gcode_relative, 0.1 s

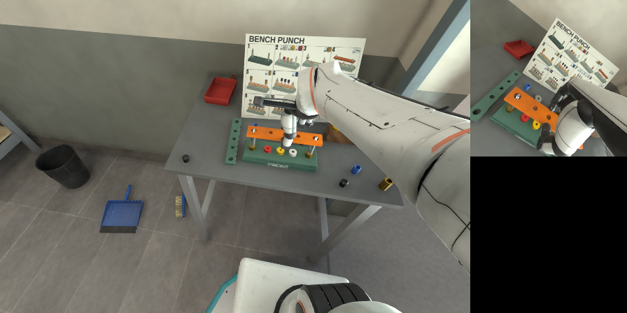R 515 109 103, -2 2 -100, 100 2 -2, 19, tips 25 38 155, 25 93 156, 9 64 89, -14 61 80, -31 59 72. Base. Camera 15 171 597, 62 12 -78, 19 -98 0

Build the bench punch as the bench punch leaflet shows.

G91 G1 X-0.2 Y-0.5 Z-2.2 A0.0 B0.0 C0.0 S4.2
